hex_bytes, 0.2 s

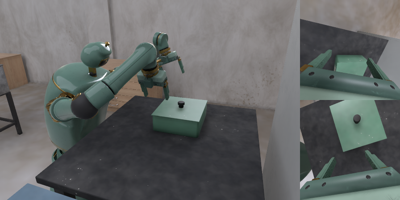R 16 343 888, 17 93 34, 89 0 -45, 90. L 125 354 1248, 34 93 -14, 86 -37 -35, 109. Base. Camera 546, -1 38 92, 100 3 0

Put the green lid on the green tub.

done
